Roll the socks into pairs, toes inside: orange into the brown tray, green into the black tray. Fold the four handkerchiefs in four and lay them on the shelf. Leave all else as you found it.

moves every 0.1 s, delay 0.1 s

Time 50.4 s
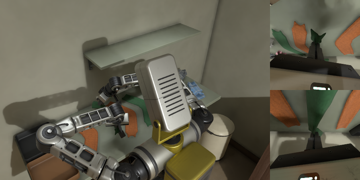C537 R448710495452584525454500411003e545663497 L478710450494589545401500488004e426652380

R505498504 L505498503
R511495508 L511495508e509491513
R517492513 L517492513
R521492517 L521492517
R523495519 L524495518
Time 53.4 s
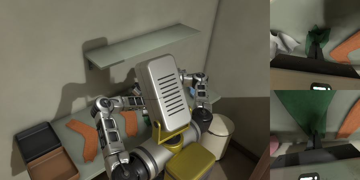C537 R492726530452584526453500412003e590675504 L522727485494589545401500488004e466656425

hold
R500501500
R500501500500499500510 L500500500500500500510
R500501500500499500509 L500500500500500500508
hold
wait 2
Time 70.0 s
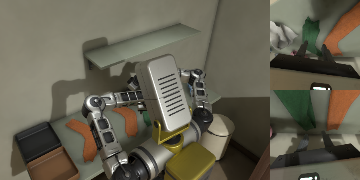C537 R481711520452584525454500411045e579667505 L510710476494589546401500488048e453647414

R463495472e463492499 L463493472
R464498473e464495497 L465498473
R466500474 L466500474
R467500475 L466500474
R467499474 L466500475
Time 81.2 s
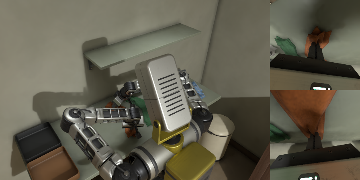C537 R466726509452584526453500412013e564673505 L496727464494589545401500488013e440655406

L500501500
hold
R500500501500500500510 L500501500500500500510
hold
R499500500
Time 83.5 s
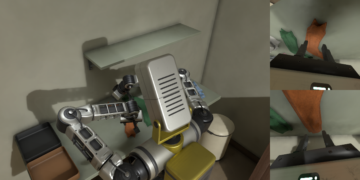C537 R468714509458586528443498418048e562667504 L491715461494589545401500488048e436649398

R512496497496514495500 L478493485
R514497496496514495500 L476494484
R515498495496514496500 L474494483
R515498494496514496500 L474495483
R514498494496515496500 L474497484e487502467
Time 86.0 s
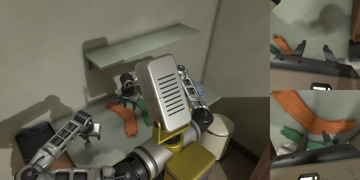C537 R494713487506599513412499547048e559661502 L447711431501594535400500502060e421660344

R507500489498514502500
R506501489499515502497
R505502487500515502500
R503502485500515503500
R502503484500515503500
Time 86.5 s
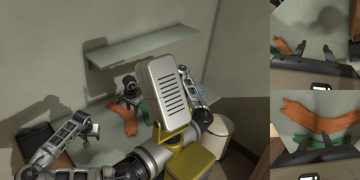C537 R497713481506599510426497568045e561661502 L447711430501594534400500503060e421660344

R501504484500515503500
R500504482500515503500
R500505481499515503500
R499505480499515503497
R499505480500515503500e492496497
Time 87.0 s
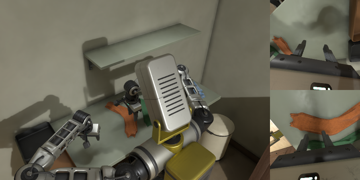C537 R498716471502600509450494586045e559661502 L447711430501594534400500503060e421660345

R498506479500515503500e490495496
R498506479500515502500
R498506478500515502500
R498506478500514503500
R498505482500512503500
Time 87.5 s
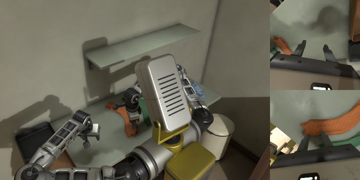C537 R497719458499600509479491597042e552659499 L447711430501594534400500503060e421660345

R499504488499509502500
R499502494
R500501498500501500500
hold
R500500500
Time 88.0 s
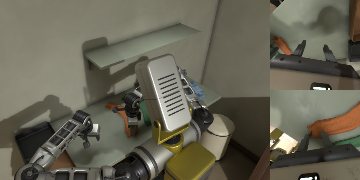C537 R496720454498600509488491599042e550659499 L447711430501594534400500503060e421660345

hold
R499503498
R499507496
R499512495499500499500
R500515496
R500514498
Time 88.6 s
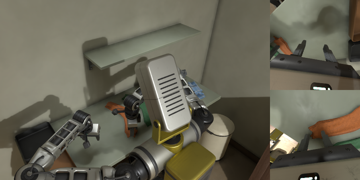C537 R496724453499600508488492599042e548661498 L447711430501594534400500503060e421660344

R500510499
R500505500
hold
R500500500
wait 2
R500501500
hold
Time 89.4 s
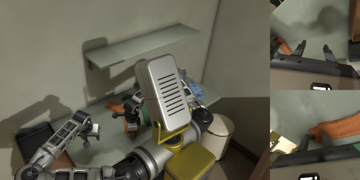C537 R496728452499600508488492599042e547663498 L447711430501594534400500503060e421660344

hold
R500501500
hold
hold
R500501500
R500501500500499500496
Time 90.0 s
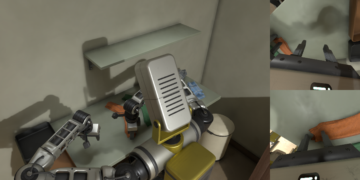C537 R496728452499600508488492599042e547663498 L447711430501594534400500503060e421660344

R500501500
R500501501500500500495
R500501502
R500501502500500500496
R500501502
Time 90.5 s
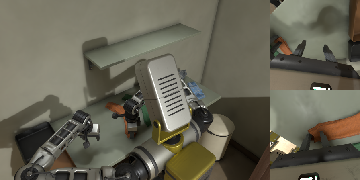C537 R496728453499600508487492599029e547663499 L447711430501594534400500503060e421660344

R500501502499500500496
R499502503
R499502503500501500496
R500501503
R500501503500500500496
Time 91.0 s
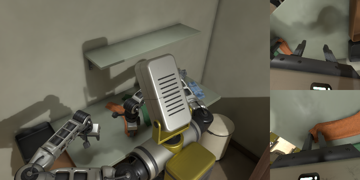C537 R496728454499600508487492599021e548663499 L447711430501594534400500503060e421660344

R500502503
R500502502500500500495
R500501503
R500502503500500500497
R500502503
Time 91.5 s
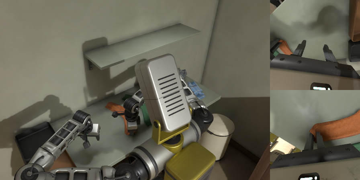C537 R496728455499600508487492599008e549663499 L447711430501594534400500503060e421660344

R500502503500500499497
R499502503
R500502503
R500502503
R500502503
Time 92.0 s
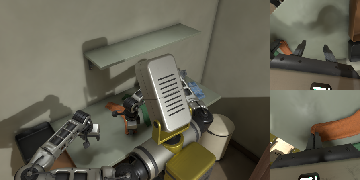C537 R495728456499600508487492599004e549663499 L447711430501594534400500503060e421660344

hold
hold
R500501501
hold
R500502501
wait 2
R500500501497501500500
R500499501494501500500
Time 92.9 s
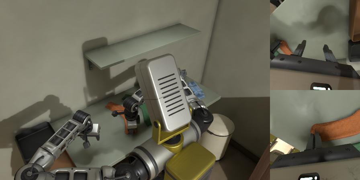C537 R495728456499600506487494599004e550664500 L447711430501594534400500503060e421660344

R500497502491500499500
R500495502489500499500
R500495502488501499500
R499496501488500499500
R499496502488500499500
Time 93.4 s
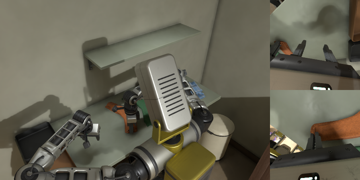C537 R495726457502599486488514598004e556668502 L447711430501594534400500503060e421660344

R500496503487500499500
R500497503487500498500
R500497503488500498500
R500497503488500499500
R499497503488500499500
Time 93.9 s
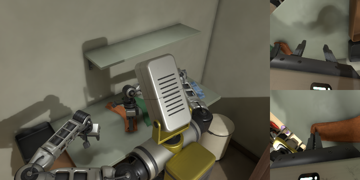C537 R495724459504593463488538592004e561674504 L447711430501594534400500503060e421660344

R499498504488500498500
R500498504488500498500
R500499504488500499500
R499500505488500499500
R499501506488500499500
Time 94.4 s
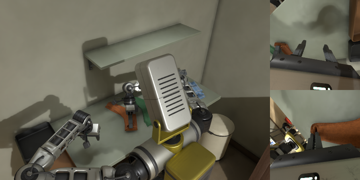C537 R495723461507581442490558581004e562680504 L447711430501594534400500503060e421660344

R499501506488500499500
R500502506488500498500
R499504506488500498500
R499505505490500499500
R500505504494500500500
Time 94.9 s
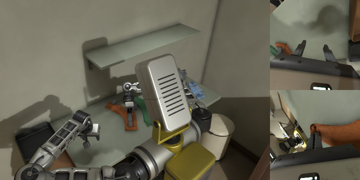C537 R494725465509565425492576565004e561686504 L447711430501594534400500503060e421660344

R500503502497500500500
hold
R500501500
hold
R500501500500500500496
R500500500
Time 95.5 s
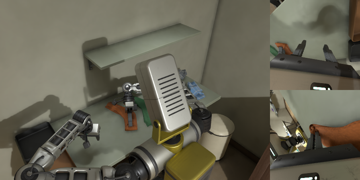C537 R494725465509564424492577563003e561687504 L447711430501594534400500503060e421660344

R500500500500500500506
R500499499
R500498498501500499506
R500497498
R500497501500500500500
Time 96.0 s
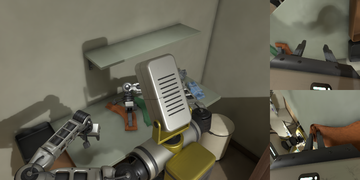C537 R494724464510564424492577564014e561687504 L447711430501594534400500503060e421660344

R499496509
R498496516501500500503
R498495513504500501500
R499493507507500501504
R500490504510500501500 L500500500
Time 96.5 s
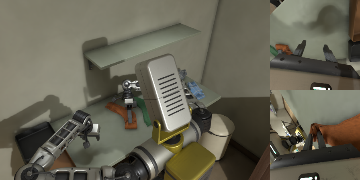C537 R494722470509569428492573568021e561684504 L447711430501594534400500503060e421660344

R500488502511500501503
R500488501510500501500
R500490500507500501500
R500495500
R500499500501500500500
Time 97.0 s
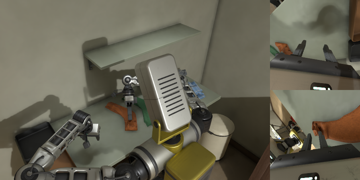C537 R494716470508579439490562578024e561678504 L447711430501594534400500503060e421660345

hold
hold
hold
hold
R500498498503500500500
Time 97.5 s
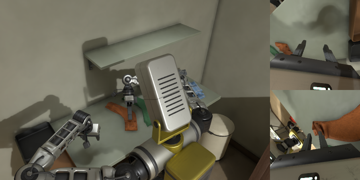C537 R494716470508579439490561578024e561678504 L447711430501594534400500503060e421660345

R501496495506500501503
R501496492510500501500e503486500
R501496490512500501504
R501496490513500502500
R502497490514500502500
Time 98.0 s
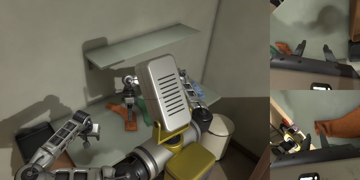C537 R494714466505589455489545589030e562671504 L447711430501594534400500503060e421660345

R502498490514500501500
R501499490513499501505
R501500491513500502500
R501501491514500502500
R501502489514500501500
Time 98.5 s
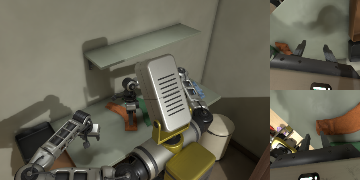C537 R495714461502598481487519597035e559664502 L447711430501594534400500503060e421660345

R501504489514500501500
R502506489514500502500
R501508490513500502500
R501509493513500501500
R500509497512500501500
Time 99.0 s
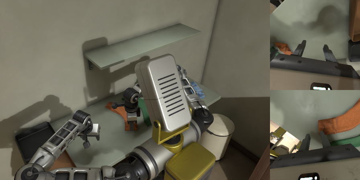C537 R496718455499600507487493599035e551658498 L447711430501594534400500503060e421660345

R500511501509500501500
R500512504505500500500
R499513507503500500500
R499512508
R499511509501500500500
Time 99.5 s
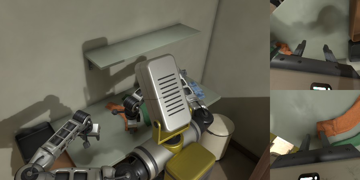C537 R495724458498598517488482598035e548659498 L447711430501594534400500503060e421660345

R499510509
R499508508501500500500
R499505506
R500502503
hold
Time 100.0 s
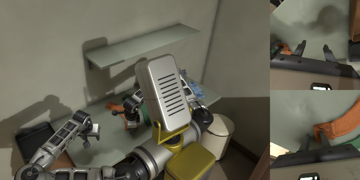C537 R495728461498598519488481597035e549661499 L447711430501594534400500503060e421660345

hold
hold
R500501502502500501494
R500501504504500501489e498496498
R500501505504500501500e499494498
R499500503502500501496
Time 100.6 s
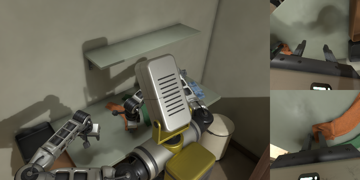C537 R495728463497597523488477597024e548659498 L447711430501594534400500503060e421660345

R499500503499500500500
R500500502496500499496
R500499502494500499500
R499499502492500500496
R499499503491500500500
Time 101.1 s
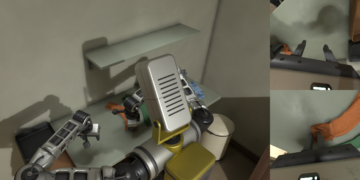C537 R495727464497599515488485598012e552661500 L447711430501594534400500503060e421660345

R500500502491499499497
R500500502492500499500
R500500502493500499500
hold
hold
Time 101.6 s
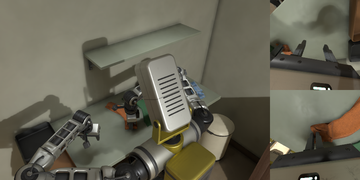C537 R495727465499600502487498599007e556664502 L447711430501594534400500503060e421660344

hold
R500500500500500500497
hold
R500501500500500500504
hold
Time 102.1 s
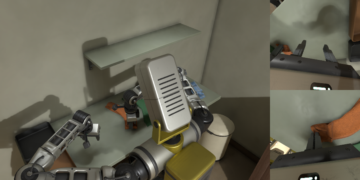C537 R494727465499600502487498599003e556664502 L447711430501594534400500503060e421660345

R500501500500500500495
hold
hold
R500500500
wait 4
R500498500497500499500
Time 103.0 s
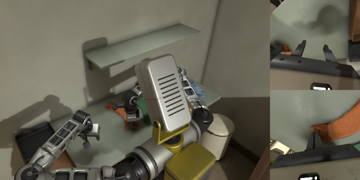C537 R494727465499600502487498599003e556664502 L447711430501594534400500503060e421660345

R500495500494500499500
R500492501492500499500
R500491501490501499500
R500491502489501498500
R499492503488500498500
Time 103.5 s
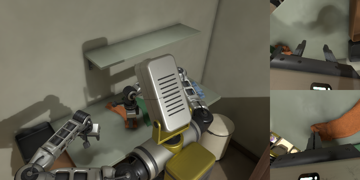C537 R495724465502599488488512598003e559666503 L447711430501594534400500503060e421660345

R499493504488500499500
R500494505489500499500
R500495505489500499500
R499496506488500499500
R499497507488500498500
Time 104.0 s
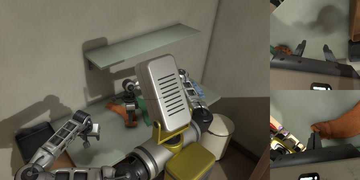C537 R494720468504593464488537592002e562670504 L447711430501594534400500503060e421660344

R499498508489500498500
R499498507491500499500
R500499505494500500500
R500500503497500500500
hold
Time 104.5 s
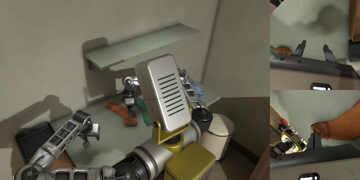C537 R494719471506587451489550586002e562674504 L447711430501594534400500503060e421660344

hold
hold
hold
R500500501497500500500
R499500503494500499500
R499500505492500499500
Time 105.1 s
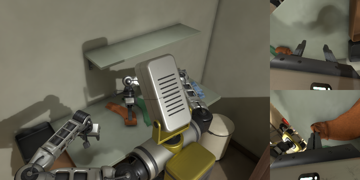C537 R494719472507585448489553584002e562675504 L447711430501594534400500503060e421660345

R499500505490500499500
R500501506490500499500
R499502506490500499500
R499503505490500499500
R499504505491500499500
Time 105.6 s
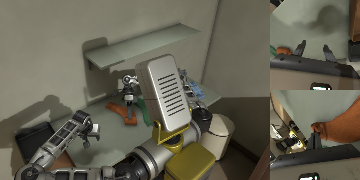C537 R493720475508574433491567573002e560680504 L447711430501594534400500503060e421660345

R500504504493500499500
R500503503495500499500
hold
hold
hold
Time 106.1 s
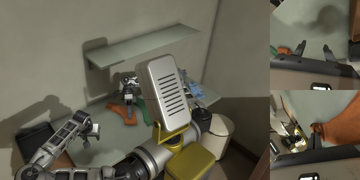C537 R493721477510567426492574566002e559682504 L447711430501594534400500503060e421660345

R500500501500500500510
R500500501500500500505
hold
R500500500500500501508
R499498503501500501512
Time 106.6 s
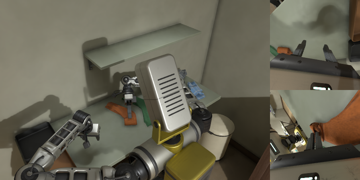C537 R493721477509567426491574566012e559682504 L447711430501594534400500503060e421660345

R499494508
R499491510503500501504
R499491509507500501500
R500491505510500501506
R500491502513500501500
